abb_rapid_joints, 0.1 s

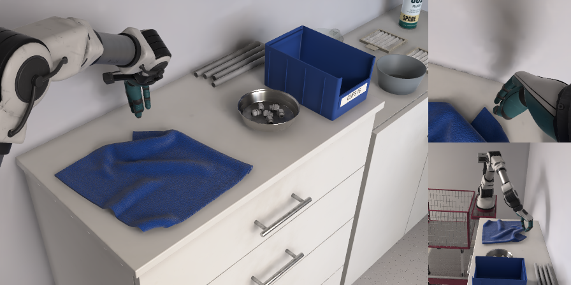R joints 75 31 5 89 38 40 -72, 568 -706 1024, 0 0 -100, 91 -42 0, 5, tips 15 37 124, 21 57 126, 4 57 125, -13 57 122. Camera -342 -94 1783, 57 -54 -62, -69 -73 0
MoveAbsJ [75.5,30.9,5.4,88.8,38.1,39.5,-72.0], vmax, fine, tool0;
g_MoveTo 5.0;
Set_thumb [15.4,36.7,124.3];
Set_index [20.9,56.6,125.7];
Set_middle [4.0,56.8,125.5];
Set_ring [-12.5,57.0,122.0];

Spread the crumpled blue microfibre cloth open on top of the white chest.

MoveAbsJ [77.4,31.7,7.2,92.5,40.4,36.0,-76.3], vmax, fine, tool0;
g_MoveTo 5.1;
Set_thumb [15.5,36.6,124.3];
Set_index [20.9,56.5,125.7];
Set_middle [4.0,56.9,125.5];
